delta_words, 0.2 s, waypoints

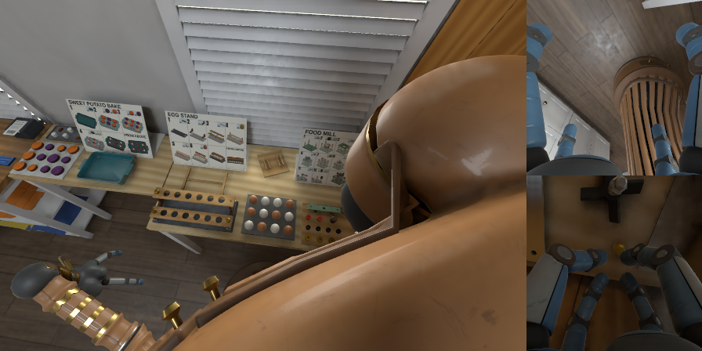R 669 920 635, -7 100 -5, -79 -2 61, 32, tips 0 -26 179, 25 0 178, 0 26 179, -26 0 179. L -573 859 31, 0 100 0, -7 0 100, 195, tips 0 110 179, 110 0 179, 0 -110 179, -110 0 179. Base. Camera 991, 0 86 50, 100 0 0

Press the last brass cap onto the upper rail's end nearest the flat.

R left 8 down 13 away 4 tipaway 1 tipright 1 close 1t500500500i500500500m500500500r500500500 L right 0 B500500500
